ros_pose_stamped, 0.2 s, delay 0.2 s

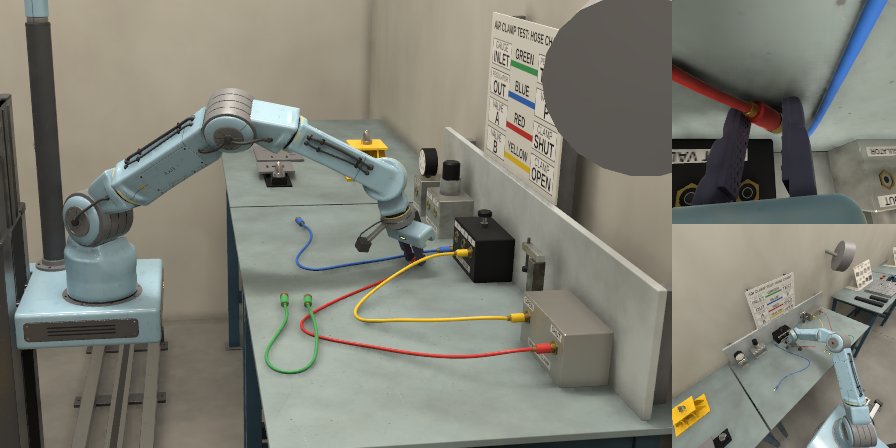R 702 -138 875, 36 20 -91, -50 87 -1, 25. Base. Camera 248 -1956 1519, 15 94 -30, 99 -16 2
pose: {position: {x: 0.7022, y: -0.1378, z: 0.8746}, orientation: {x: -0.254, y: 0.944, z: 0.051, w: 0.202}}
gripper: {position: 0.0246}
base: {forward: 0.0000, left: 0.0000, turn_left: 0.000}

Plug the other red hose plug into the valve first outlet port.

pose: {position: {x: 0.7048, y: -0.1426, z: 0.8739}, orientation: {x: -0.253, y: 0.945, z: 0.051, w: 0.203}}
gripper: {position: 0.0000}
base: {forward: 0.0000, left: -0.0002, turn_left: 0.000}
